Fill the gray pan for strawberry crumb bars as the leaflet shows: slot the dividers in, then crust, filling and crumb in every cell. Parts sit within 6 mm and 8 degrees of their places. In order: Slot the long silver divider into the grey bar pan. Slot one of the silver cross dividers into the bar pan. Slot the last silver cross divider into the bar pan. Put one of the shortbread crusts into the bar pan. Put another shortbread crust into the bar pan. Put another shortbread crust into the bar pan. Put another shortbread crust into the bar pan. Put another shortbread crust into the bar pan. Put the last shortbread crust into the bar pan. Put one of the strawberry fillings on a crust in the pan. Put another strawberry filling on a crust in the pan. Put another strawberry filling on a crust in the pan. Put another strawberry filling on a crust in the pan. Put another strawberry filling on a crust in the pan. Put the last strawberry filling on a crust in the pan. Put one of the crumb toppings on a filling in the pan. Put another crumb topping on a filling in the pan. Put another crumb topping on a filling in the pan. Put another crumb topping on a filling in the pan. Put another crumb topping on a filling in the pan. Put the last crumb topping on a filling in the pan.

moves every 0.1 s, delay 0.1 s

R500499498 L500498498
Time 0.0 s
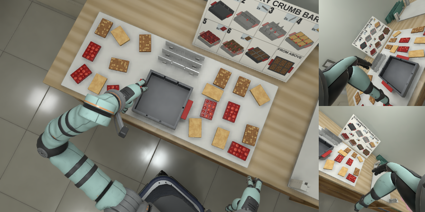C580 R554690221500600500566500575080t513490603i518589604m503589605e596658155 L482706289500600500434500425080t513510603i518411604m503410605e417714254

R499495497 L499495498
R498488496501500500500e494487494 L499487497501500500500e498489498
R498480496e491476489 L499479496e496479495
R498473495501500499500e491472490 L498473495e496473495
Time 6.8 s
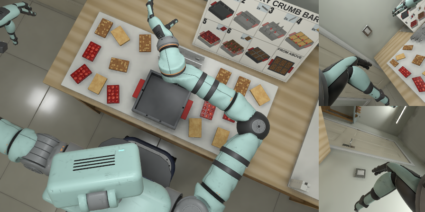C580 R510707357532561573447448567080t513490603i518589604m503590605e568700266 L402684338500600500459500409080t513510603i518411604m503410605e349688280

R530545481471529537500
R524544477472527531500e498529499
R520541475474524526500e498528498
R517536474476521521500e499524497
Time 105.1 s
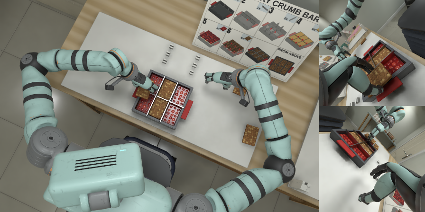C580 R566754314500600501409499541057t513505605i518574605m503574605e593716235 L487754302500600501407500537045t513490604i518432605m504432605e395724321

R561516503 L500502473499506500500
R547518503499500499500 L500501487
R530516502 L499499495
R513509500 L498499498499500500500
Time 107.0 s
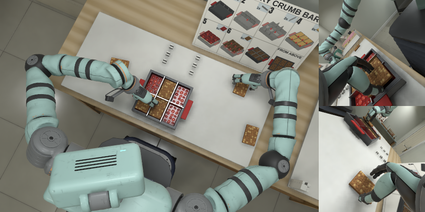C580 R584767315500600500409500541057t513505605i518574605m503574605e590721238 L487757297499600499409499541045t513490604i518432605m504432605e396727320

R499504499 L499502499
hold
hold
Rt500503500i500498500m500497500 L500500500t501489499i500507499m500503500
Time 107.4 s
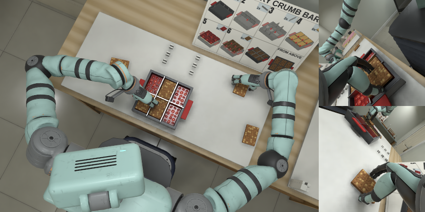C580 R584768315500600500409500541057t513505605i518574605m503574605e590721238 L487758297499600499409500541045t513490604i518432605m504432604e396727320

R499499499t500505500i500495500m500495500 L500499500t500496500i500502500m500501500
Rt500505500m500495500 L499499500t500501500i500499500m500499500
R499497499t500505500i500495500m500495500 Lt500501500i500499500m500499500
R497488498t499500500i500499500m500499500 L499498499t500502500i500498500m500498500
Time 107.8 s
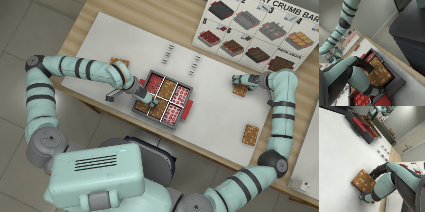C580 R584768315500600500409500541048t513509605i518570605m503569605e590721238 L487758297499600499409500541048t513492604i518431605m504431604e396727320

R491478496t500505500i500497500m500499500 L499496499t500502500i500497500m500497500
R476468489t500511499i500494499m500497499 L498492500499499500500t500504500i500495500m500495500
R459463482t501514498i500492499m500496499 L497488503500496500500t500503500m500497501
R446474477 L492490510500486500500m500498501
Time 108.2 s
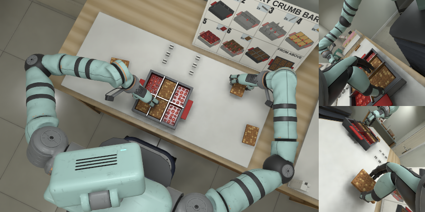C580 R571755310501600501409501541045t513510604i518568605m503569605e594716232 L486754299499600499407500536056t513495604i518426605m504426605e395725321

R439488474t501514498i500491499m500494499 L485494519500476500500
R436495473 L481497525500469500500
R435498473 L479499528501464500500e473492490
R436499474i499491499e500499501 L479499529501463500500e476493490
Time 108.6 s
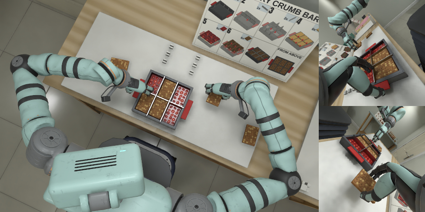C580 R547754300501600500409501541045t513511604i518568605m503569605e596716226 L479754308500600498400500495057t513496604i518426605m504426605e384720317

R437499474 L480499529501463500500
R437499473 L480499529501462500500
R440499474 L479499529501462501500
R454500480 L479498529501463501500
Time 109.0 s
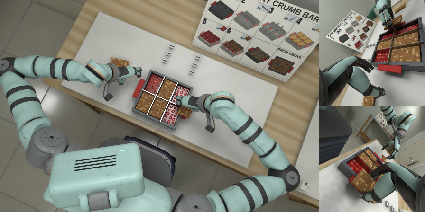C580 R520754289501600500409501541045t513511604i517568605m503569605e594716231 L470754322500600499419499441057t513496604i518426605m504426605e377716314

R470501487 L480500529501463501500
R485501493 L481508529501463501500
L482515527501465501500
R499498499500500501500 L486517520501473501500
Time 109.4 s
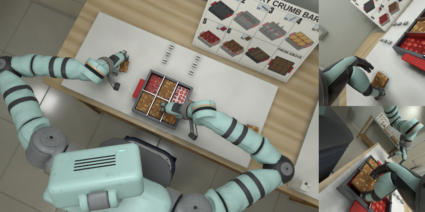C580 R512755285501600500409501541045t513511604i517568605m503569605e593717235 L461757335501600499462499407057t513496604i518426605m504426605e377715314

L491515513501482501500
L495509506501491501500
hold
hold
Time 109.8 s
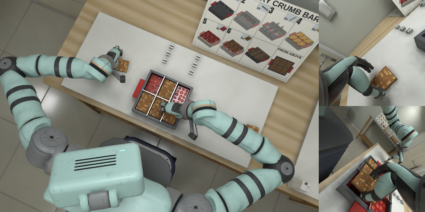C580 R512754286500600500409500541045t513511604i517568605m503569605e593717235 L458762339500600500478500402057t513496604i518426605m504426605e378717315

hold
R500499499
hold
R501500499 L500498498
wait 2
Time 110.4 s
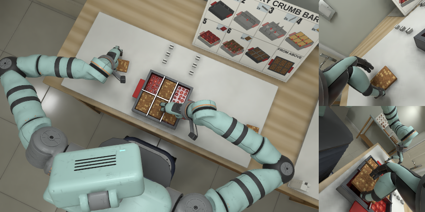C580 R512755286500600500409500541045t513511604i517568605m503569605e593717235 L459762338500600500478500402057t513496604i518426605m504426605e378717315

hold
R499502499 L500507499
R499506499500499500500 L500515499
R500507499 L500514499
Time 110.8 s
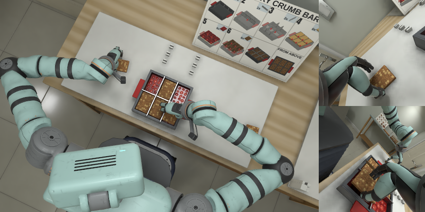C580 R512756286500600500408500540045t513511604i517568605m503569605e592718235 L459766338500600500478500402057t513496604i518426605m504426605e378719314

R500505499 L500509499
L500504499
hold
hold
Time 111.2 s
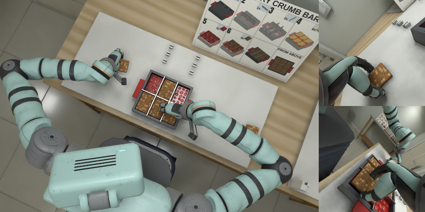C580 R512758286500600500408500540045t513510604i517568605m503568605e592719234 L459768338500600500478500402057t513496604i518426605m504426605e378721314

Rt500511499i500493500m500496500 L500499499t500497500i500503500m500503500
R500499499t500504500i500498500m500499500 Lt500495500i500505500m500505500
Rt500499500i500501500m500501500 L500499499t500495500i500505500m500505500
R501498499t500499500i500501500m500501500 L500497498t500495500i500505500m500505500
Rt500499500i500502500m500502500 L502489497500503500500t500499500i500501500m499500500
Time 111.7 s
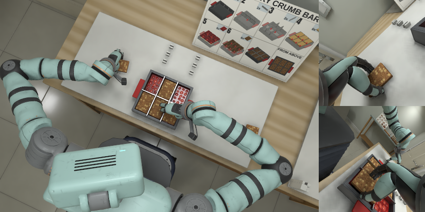C580 R512758286500600500408500540048t513508604i517569605m503569605e592719234 L459768338500600500478500402048t513492604i518431605m504431605e378721314

R500497499t500498500i500503500m500503500 L506478496500508500500t500494500i500503500m500501500
R502492498t500495500i500504500m500504500 L513468491500518500500t500489499i500506499m500503499
R507487497t500496500 L520464487500527500500t500486498i500508499m500505499
R521489493500499500500t500498500 L523474484500533500500
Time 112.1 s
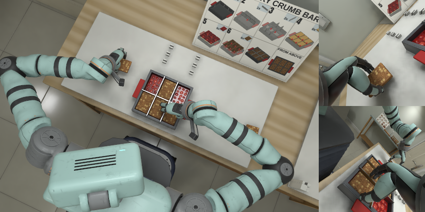C580 R514755285500600500408500540055t513505604i517573605m503573605e593717233 L464757335499600500454500411046t513490604i518432605m503431605e379715315

R536494489 L525487483500536499500t501486498i499510499m500506499
R548497487500498500500 L526495483500536499500
R555499485 L527498484500536500500e512512505
R557500484500498500500 L526498484499536500500e516513506
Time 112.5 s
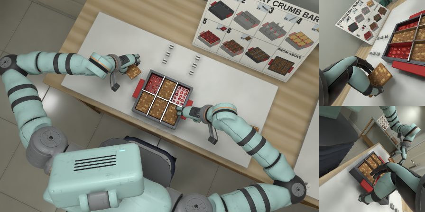C580 R534753280500600500408500538056t513505604i517574605m503574605e600712215 L475754328499600501415500448045t513489604i517432605m503431605e382717317

R557499485 L526498483499536499500
R557499485499498499500 L525498483500536499500
R556499484499497499500 L524499484500536499500
R556499485 L525499484500535499500
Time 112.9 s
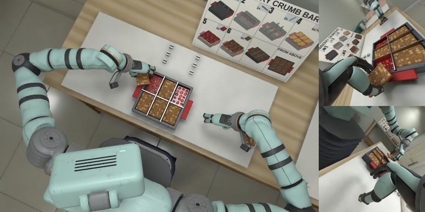C580 R559753274499600500406499535056t513505604i517574605m503574605e601705198 L487754321500600500400500501045t513489604i517432605m503432605e392721320

R557501485500498499500 L524500485500533500500
R556509484500498499500 L518500488500526500500
R553516485500498499500 L511501492500517500500
R540517488499498499500 L504501496500508500500
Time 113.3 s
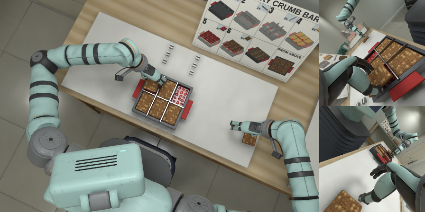C580 R583757268499600501405499532056t513505604i517574605m503574605e600702191 L495754316500600500408500539045t513489604i517432605m503432605e403724323

R525515492
R512509496 L498498499500500499500
hold
hold
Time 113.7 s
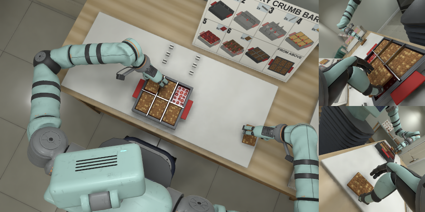C580 R591762266500600500405500531056t513505604i517574605m503574605e600704191 L496754316500600500409500541045t513489604i517432605m503432605e404724323

hold
L499499500
hold
R498498500
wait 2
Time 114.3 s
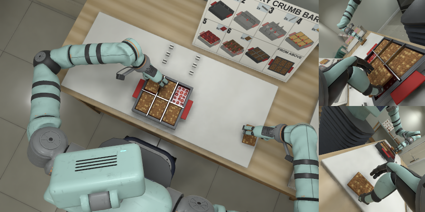C580 R591762266500600500405500531056t513505604i517574605m503574605e600704191 L496755316500600500409500541045t513489604i517432605m503432605e404724323

R498498499
hold
R499500499 L498499499
R498507499 L498502499499501501500
R498513499 L497506500
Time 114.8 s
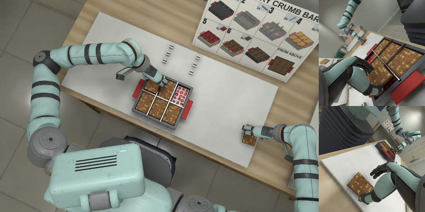C580 R590763266500600500405500531056t513505604i517574605m503574605e600705191 L495755316499600499409500541045t513489604i517432605m503432605e404724323

R499513500 L498506500499501500500
R498509500 L499504500
R498504499 L499502500
L498500499
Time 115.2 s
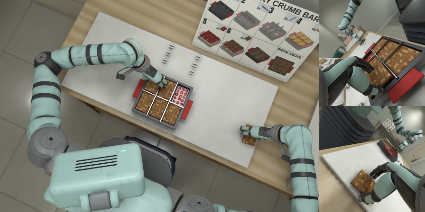C580 R590768266500600500405500531056t513505604i517574605m503574605e600708192 L495758316499600498409500542045t513490604i517432605m503432605e404726323

hold
hold
R499499500t500503500i500497500m500497500 L499499500t500489499i500507499m500504499
Rt500506500i500495500m500495500 L499498500t500496500i500502500m500502500
Ri500495500 Lt500501500i500499500m500499500
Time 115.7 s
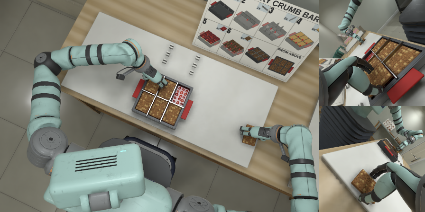C580 R590769266500600500405500531054t513506604i517572605m503572605e600708192 L495758316499600498409500542045t513490604i517432605m503431605e404726323

R499497500t500505500i500495500m500495500 Lt500501500i500499500
R497488501t500502500i500499500m501500500 L498497499t500502500i500498500m500498500
R491478503t500508500i500496500m500499500 L498495499t500502500i500498500m500497500
R475468512500501500500t500513499i500493500m500497500 L496487500500499500500t500504500i500496500m500495500
